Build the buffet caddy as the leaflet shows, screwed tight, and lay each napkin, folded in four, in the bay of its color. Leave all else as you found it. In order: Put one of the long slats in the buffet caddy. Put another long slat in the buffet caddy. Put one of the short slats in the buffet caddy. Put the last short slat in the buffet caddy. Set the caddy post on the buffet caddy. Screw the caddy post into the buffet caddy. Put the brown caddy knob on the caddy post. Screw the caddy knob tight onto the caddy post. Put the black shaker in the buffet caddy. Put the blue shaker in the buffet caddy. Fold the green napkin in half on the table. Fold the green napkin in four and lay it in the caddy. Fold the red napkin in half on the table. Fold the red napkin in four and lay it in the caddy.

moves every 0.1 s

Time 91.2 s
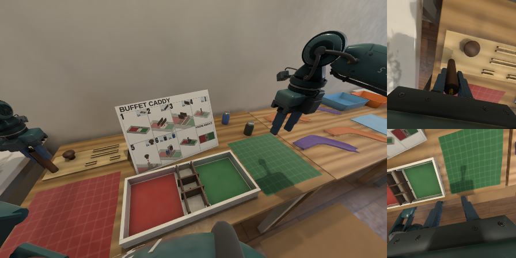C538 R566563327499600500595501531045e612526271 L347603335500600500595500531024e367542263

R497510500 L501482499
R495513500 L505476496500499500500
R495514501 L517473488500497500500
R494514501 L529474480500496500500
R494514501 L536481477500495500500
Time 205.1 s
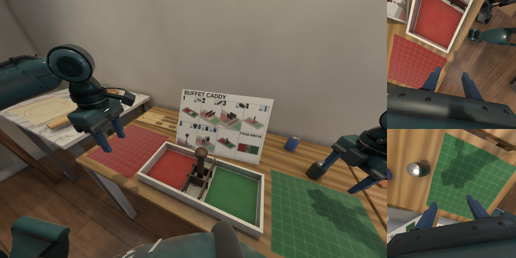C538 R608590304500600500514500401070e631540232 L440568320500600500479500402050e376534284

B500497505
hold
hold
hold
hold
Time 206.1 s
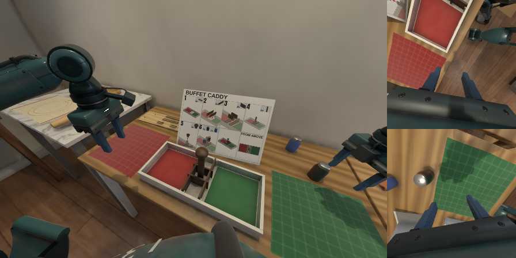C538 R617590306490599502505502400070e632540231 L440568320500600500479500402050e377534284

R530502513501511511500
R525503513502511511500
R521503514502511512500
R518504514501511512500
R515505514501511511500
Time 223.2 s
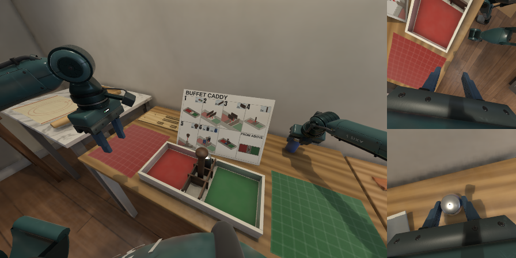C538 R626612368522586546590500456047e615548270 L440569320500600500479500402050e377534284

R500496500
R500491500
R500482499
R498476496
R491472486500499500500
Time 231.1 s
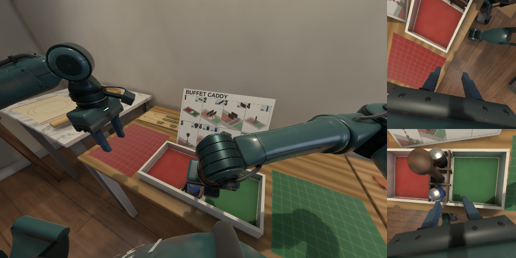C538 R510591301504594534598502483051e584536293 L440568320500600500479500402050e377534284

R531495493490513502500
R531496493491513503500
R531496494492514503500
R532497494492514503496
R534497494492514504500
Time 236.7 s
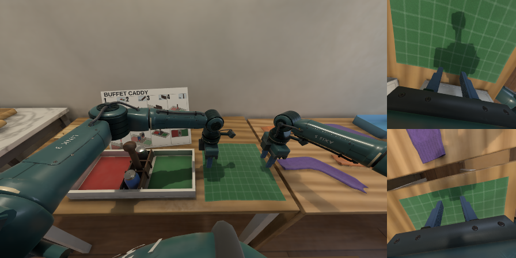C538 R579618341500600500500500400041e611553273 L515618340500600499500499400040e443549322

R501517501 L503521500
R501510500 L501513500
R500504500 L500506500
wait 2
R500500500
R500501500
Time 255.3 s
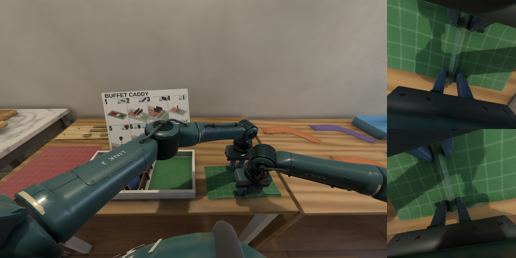C538 R547626312500600506600500503020e612558271 L546627338500600495400500496020e478556312

hold
hold
hold
R500502499500500500495 L500503500499500500496
hold
R501502500
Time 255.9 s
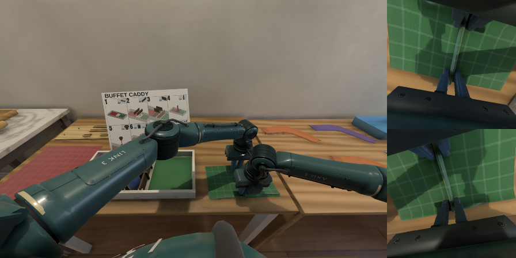C538 R547626312500600506600500503015e612558271 L546627337500600495400500496015e478556312

hold
R501502500499500500495 L500503500500500500495
hold
hold
hold
R500502500500500500497 L500503500500500500497
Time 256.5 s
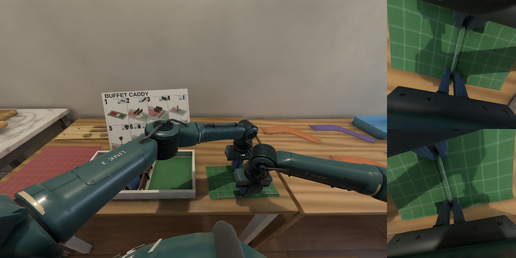C538 R547626312499600505600500503009e612558271 L546627338500600495400500496010e478556312

hold
hold
L500503500499500500500
hold
hold
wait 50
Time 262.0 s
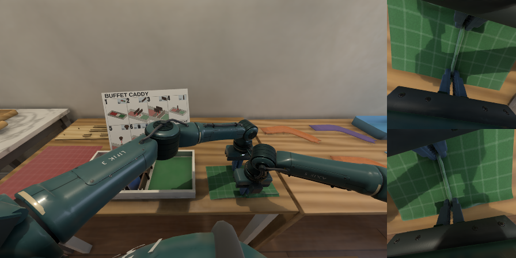C538 R547626312500600505600500503007e611558271 L546627338500600495400500497007e478557312

R500499499 L500500500e500496501
R500494499 L500495500
R500486500 L500486501
R500478500 L499478501
R500475501e502485502 L499475501
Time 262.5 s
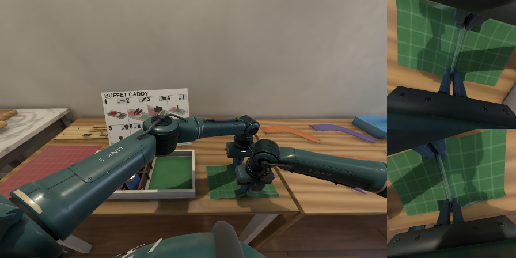C538 R547620312499600505600500503007e612556271 L546621337500600494400500497007e477553313

R500475502 L499476502
R500476502 L500475502
R499475502 L500475502500501500500
R499475503500501500500 L500475503
R498475503 L499476504500501500500
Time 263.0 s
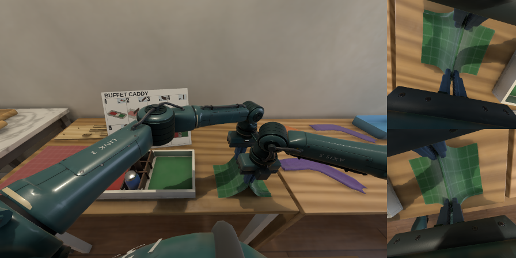C538 R547607313499600506600500502007e613548272 L546607339500600495400500497007e476546314

R499476504 L499476504e501485501
R498476504500501500500e499495502 L499476504500501500500e502484499
R498476504e497487504 L499476504
R498476504 L499476505500501500500
R496476505 L497476505
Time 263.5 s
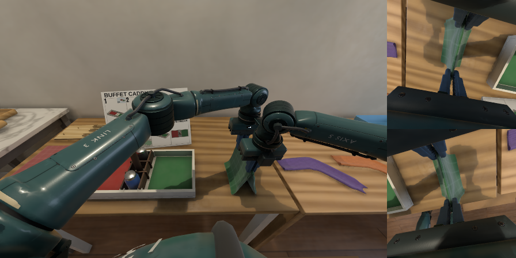C538 R546595315500600506600500501007e611542274 L546595340500600495400500499007e476538314

R494478504 L495478504
R492478504 L493478505
R490478505 L490478505
R489479505 L488478505
R488480505 L487480505
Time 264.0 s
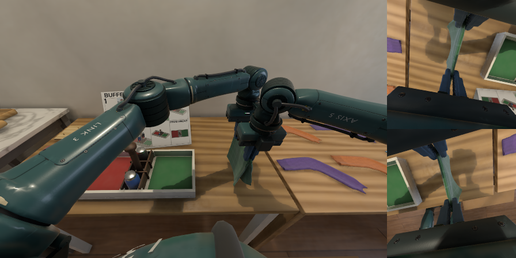C538 R541581318499600506600500501007e607536278 L541582343500600495400500499007e473532315

R490485504 L490485504
R494491502 L494491503
R497496501 L497496501
hold
R500500500
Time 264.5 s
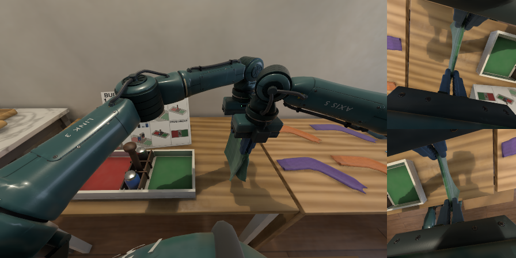C538 R538577319500600506600500501007e604534280 L538577344500600494400500499007e470530316

hold
hold
hold
hold
hold
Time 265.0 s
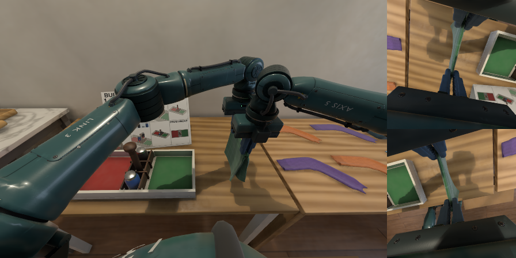C538 R538577319500600506600500501007e604534280 L538577344500600494400500499007e470530316

hold
hold
hold
hold
hold
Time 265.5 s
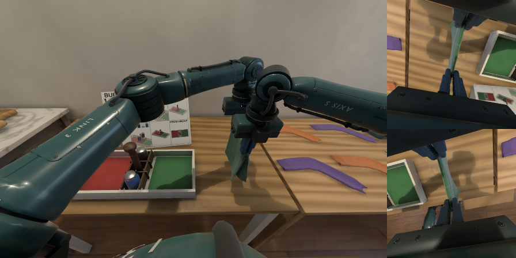C538 R539577319500600506600500501007e604534280 L538577344500600494400500499007e470530316

hold
hold
hold
R495499500 L495499500500500501500
R488499500500501501500 L488499500500500502500
R476499500500501503500 L477498500500500504500e482494505
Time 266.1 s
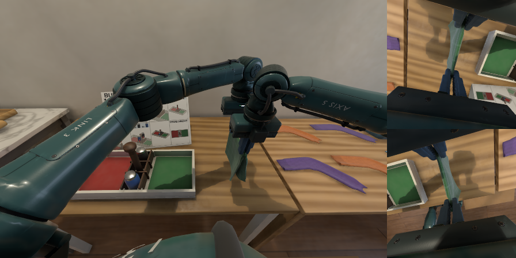C538 R536577319499600506600501500007e603534281 L536577344499600494400499499007e468530317

R467498500500500505500 L468498500500500505500e475493507
R463498500500499506500 L464498500500500505500e471495507
R463498500500500506500 L462499500500500506500e471497505
R464498500500500506500 L463498500499500506500e472497504
R464498500500500506500 L463498500499500506500e473497503
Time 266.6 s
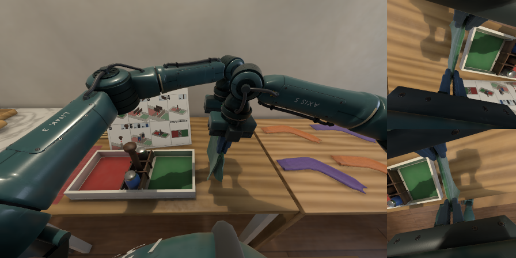C538 R520576319490599505600510500007e593534288 L519576344490599495400490499007e453527320

R463499500500500506500 L463499500500500506500e473497502
R463500500500500506500 L463500499500500506500e473498500
R464499500500500506500 L464499499500500506500e474494499
R464499499500500506500 L464500499499500506500e476488497
R462499499500500506500 L463500500499500506500e476488496
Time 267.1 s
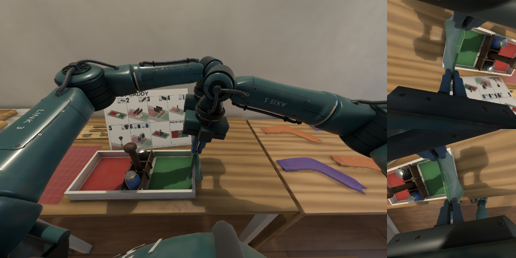C538 R498576319479598505598521500007e581536294 L498577344479598495402479499004e439525320

R461501498500500507500 L461500500500500507495e476489495
R460501499500500508500 L460500500500500507500e477487493
R461501500500500508500 L461500499500500507500e478488493
R464500500500500507500 L463500499499500508500e482487492
R467500499500500507500 L466500499499500508500e485488493
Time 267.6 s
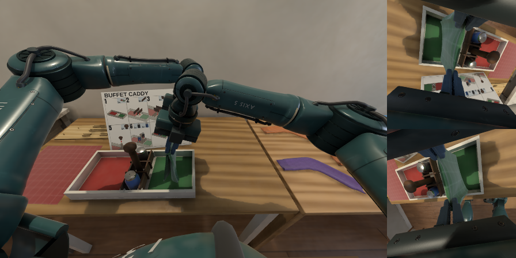C538 R479575319468594505595532500007e568538297 L479576344468595495405468499002e427518317

R471501499500500506500 L471501500500500506500e486493494
R474501500501500505500 L475501500500500505500
R477501500501500505500 L478502500500500505500
R481502500500500505500 L481501500500500504500
R487502500 L487501500500500503500e495497497
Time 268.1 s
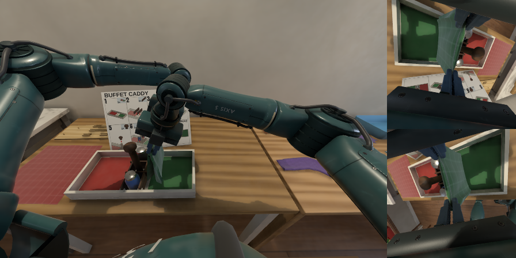C538 R465576319458591505591542500007e560540298 L465577344458591494409458500002e420516314

R493501500500500502500 L493501500500500502500e499494498
R497500500
L499500500
hold
hold
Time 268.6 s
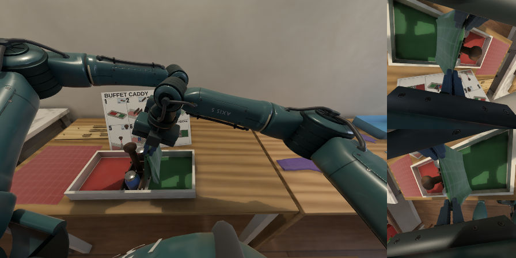C538 R462577319456590505590544500007e558541298 L462578344456590494410456500002e420515314

hold
hold
hold
hold
hold
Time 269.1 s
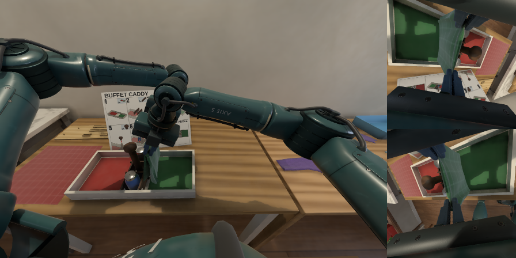C538 R462577319456590505590544500007e558541298 L462577344456590494410456500002e420515314

hold
hold
hold
hold
hold
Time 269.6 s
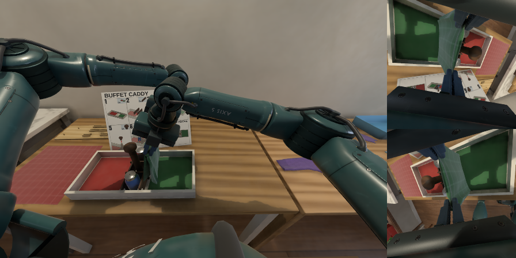C538 R462577319456590505590544500007e558541298 L462577344456590494410456500002e420515314

hold
hold
hold
hold
hold
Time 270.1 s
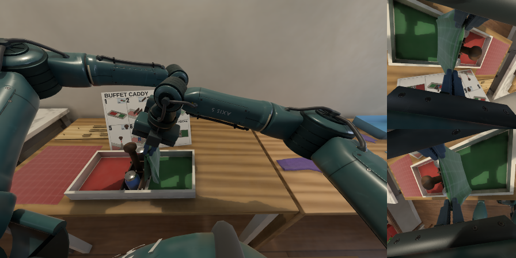C538 R462577319456590505590544500007e558541298 L462577344456590494410456500002e420515314

hold
hold
hold
hold
hold
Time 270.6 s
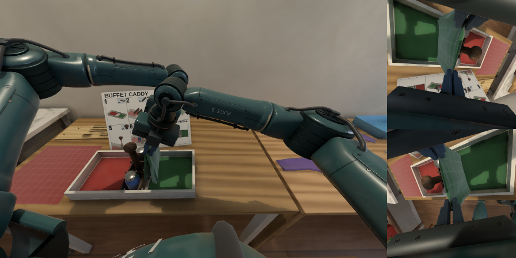C538 R462577319456590505590544500007e558541298 L462577344456590494410456500002e420515314

hold
hold
hold
R499502500 L500502500
R498505500500501500500 L500505500
R496509500500502500500 L498509500500502500500
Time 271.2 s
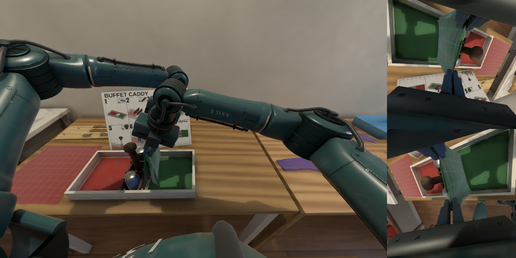C538 R462578319456590505590544500007e558542298 L462578344456590494410456500002e420516314

R493512499500503500500 L496512499500503500500
R490513500500503500500 L493512500500503500500
R489512500500503500500 L492511500500503500500
R488511500500503500500 L491511500500504500500
R488511500500504500500 L490512500500504500500
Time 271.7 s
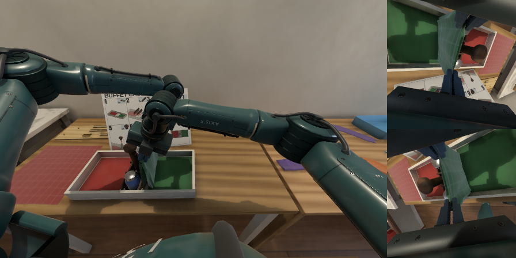C538 R456584319457590508590544494007e554544298 L458585344456590497410456506002e416518314

R489511500500504500500 L491512499500503500500
R490511500501503500500 L493512500500503501500
R493509500500502500500 L496509500
R496506500500501500500 L498506500500502500500
R499503500
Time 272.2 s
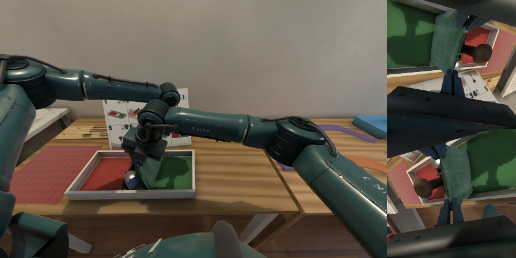C538 R452589319457590510589544491007e549546298 L455590344456590499411456510002e414521313

hold
R500500500 L500500500
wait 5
R500499500 L499499500
R500497500 L499497500500499500500
R499495500500499500500 L498495500500498500500
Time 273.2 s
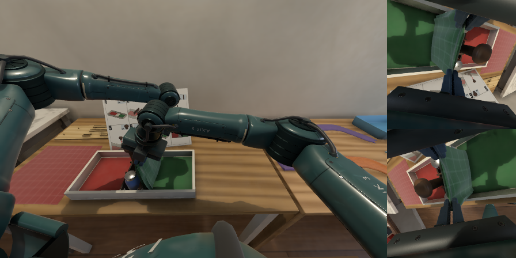C538 R452589319457590510589544491007e549546298 L455590344456590499411456509002e413521313

R499494500500498500500 L497494500500498500500e499494497
R499495500 L497495500
R499496500500499500500 L499496500500499500500
hold
hold
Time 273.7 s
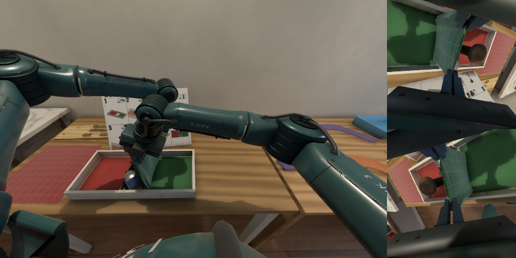C538 R452586319457590509590544492007e549544298 L454587344456590498410456507002e413519312

hold
hold
hold
hold
hold
R500501500 L499501500
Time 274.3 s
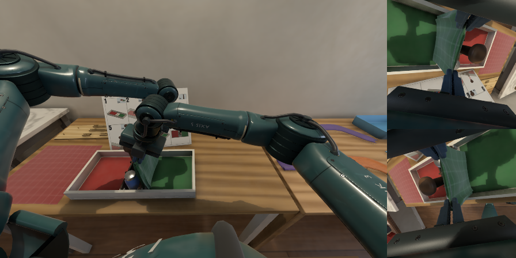C538 R452586319457590509590544493007e549545298 L454587344456590498410456507002e413519312

R500503500500499500500 L498503500500499500500
R500506500500498500500 L498505500
R502507500500498500500 L499507500500498500500
R507507500 L505507500
R513506500500499500500 L511506501500498500500
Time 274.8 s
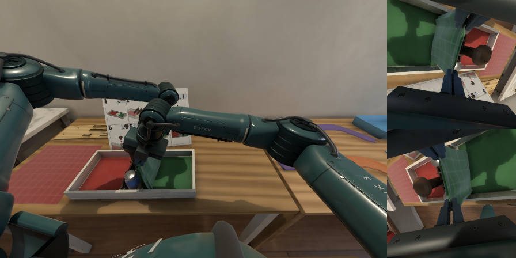C538 R454589319457590508590544495007e550546298 L455590344456590497410456505002e414520313

R518505501500498500500 L517505501500498500500
R520504500500497500500 L520505500500498500500
R521505500500497500500 L520506500500498501500
R520506500 L519507500500498501500
R519509500499499500500 L518509500
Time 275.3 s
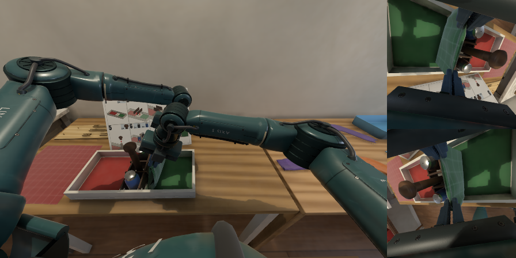C538 R464592319456590506590544498007e560548298 L465593344455589495411455502002e423522317

R518511500499499501500 L517511500501499500500
R518513500500499501500 L517512500e518504505
R517514500 L516513501500500501500
R516514500 L515514500
R515514501500499501500 L514515500500499501500
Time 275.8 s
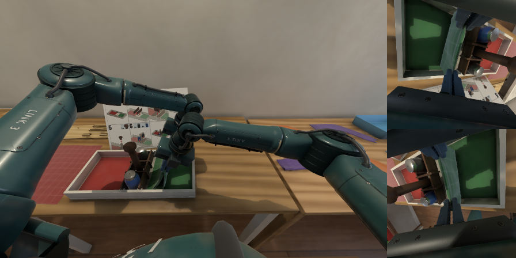C538 R473599319455589506589545499007e570553296 L473600344454589495411454501002e432525319

R515515501 L515515500
R515516501 L515515500
R514515500500500501500 L514515500500500501500
R514515500 L513514500
R514514500 L513514500
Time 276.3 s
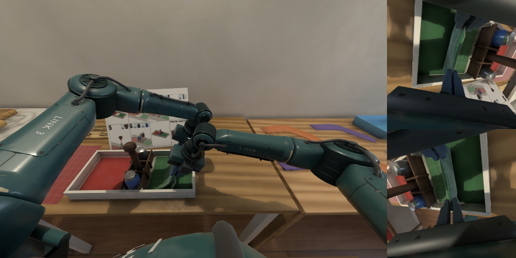C538 R481607319453588505588547500007e578558293 L481608344453588494412453500002e441531321

R513513500 L512513501
R513513500 L512513501
R512513500 L512512500
R512512500 L511512500
R511511500 L510511500e514505500
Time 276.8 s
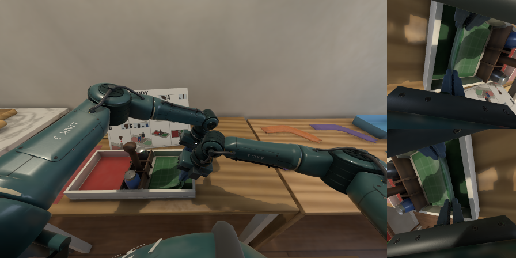C538 R487614319453588505588547500007e583561290 L487615344453588494412453500002e448537322

R508509500 L508508500
R504505500 L505504501
L502502500
hold
R500500500 L500500500
hold
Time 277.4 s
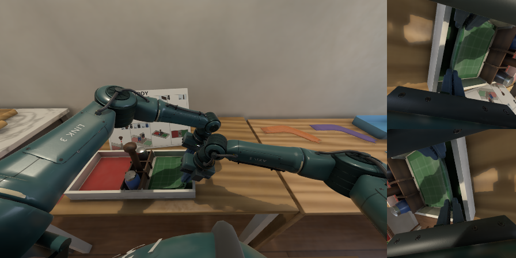C538 R489616319453588505588547500007e585562289 L489617344453588494412453500002e451538321

hold
hold
R500500500500499501510 L500500500500499500515
hold
R500500500500500500500
R500500500
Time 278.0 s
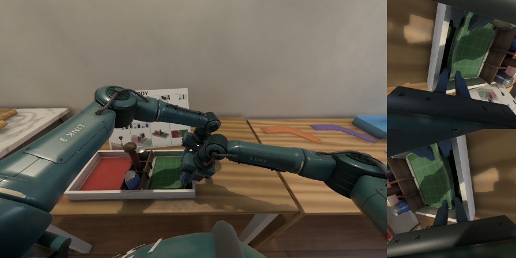C538 R489616319453588505588547500017e585563289 L489617344453588494412453499017e451538321

R501498500 L501498500
R502495500 L502495500
R504491500 L504491500
R506487499 L505487501
R507484499500500500507 L507484501500500500507
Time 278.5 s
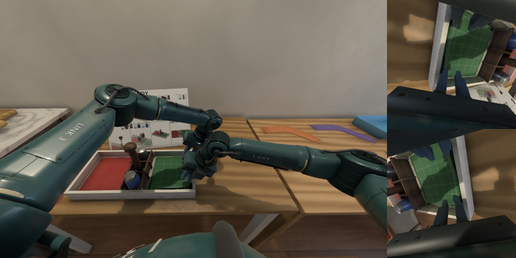C538 R491612319453588505588547500017e587561289 L490613345453588494412453499017e451536321

R507481499 L508481501
R507480500 L507480501
R506480499 L505480501
R504485499 L504485501
L502492500
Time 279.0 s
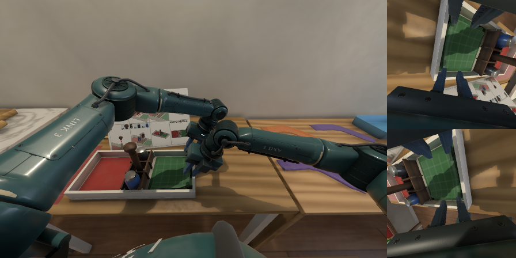C538 R494603318453588505588547500024e590556288 L493604345453588494412453499024e453532321

hold
R500500500
R500500500
R502498500499501499505 L499499501501500500504
R505495500498503498500 L499497502501499499500
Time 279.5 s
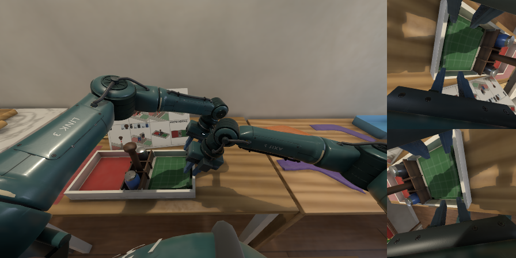C538 R494602318453588505588547500024e590555288 L493603345453588494412453499028e453532321

R512490500497507496505 L497491503502496497500
R520484500495512494500 L496485505503494495500e486487499
R524479500493515492505 L494482506504493493504
R524479501493515492500 L494482506504492493500
R520482501493515493500 L494484506504492493503
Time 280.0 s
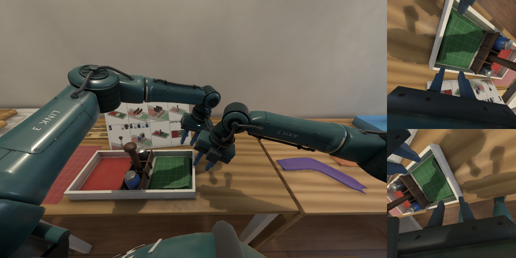C538 R505593319466594505590534474034e594547288 L491595348464593495408464485035e445526320

R516486500494516494500 L494485506504492493500
R514487501495517495500 L493487505503491494500
R512488501496518496500 L494488505503490495500
R512489502497518497504 L494489505502490497500
R512489503497518498500 L493489505502489497500
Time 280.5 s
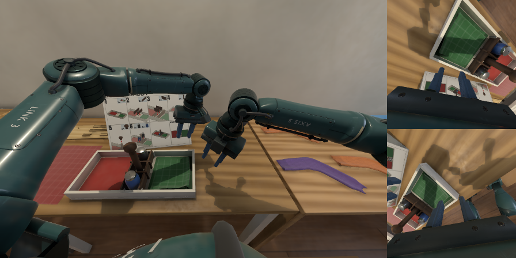C538 R513586319475596507579525444039e596541287 L487588351473596495409473468035e437523319

R511489504497518498500 L492488505502489497500
R510489504496519498497 L492488504502489497500e490492497
R510489505497519498500 L493489504502489497500
R510489505497518497500 L494490505502489497500
R509490505497518497500 L493490505502489497500
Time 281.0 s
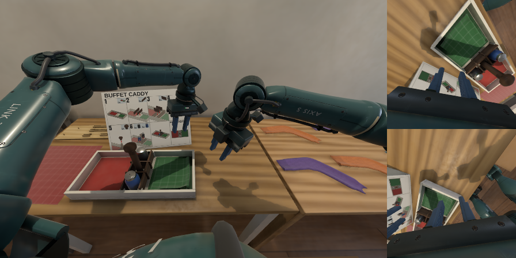C538 R518580321481598508556518419035e597536286 L484582353480598494417480449035e431520318

R508490506497518498500 L493490504502490497500
R509491507497518498500 L493491504502490497500
R509491507497518497500 L493491504502489497500
R508492507497518497500 L493491504502489497500
R507492507497518498500 L493491504502489497500
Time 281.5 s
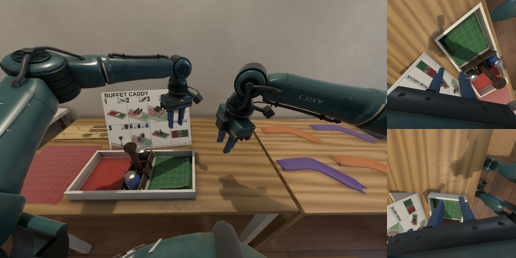C538 R523576325488599508529511405035e596532286 L480578355487599494426486434035e425519316

R507493508497518498500 L493492504502489497500
R506494508497519497500 L492493504502490497500e490495495
R505494509497519497500e493490502 L492494504502490497500
R505495509497518498500 L492494503502489497500
R505496510497518498500 L493495503502489497500
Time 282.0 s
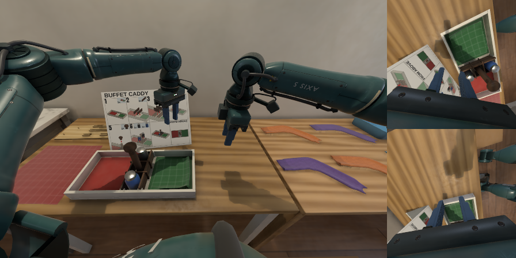C538 R526572329494600505495505400035e593527287 L476573357493600496440493420035e420517314

R503497510497518498500 L493496503502489497500
R503497511497518497500 L492496503502489497500
R502498511497518497500 L492497503502489497500
R501499509498516498500 L493498502502491497500
R501499506499511499500 L496499502501494498500
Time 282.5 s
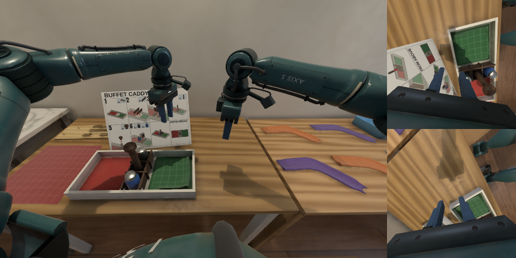C538 R528571334500600501462501408035e588525289 L472572359500600499458499409035e414517312

R501499504499506499500 L498499501501497499500
hold
hold
hold
hold
B500502501
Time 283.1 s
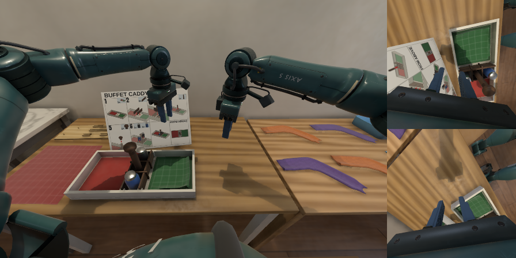C538 R528571335500600500459500409035e586525290 L472572359500600500459500409035e413517312

B500504503
B500508505
B500511506
B500514507
B500517509
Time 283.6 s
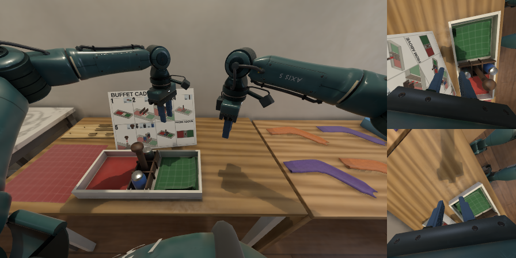C538 R528571335500600500459500409035e586525290 L472572359500600500459500409035e413517312

B500520512
B500522513
B500525514
B499527516
B499530517
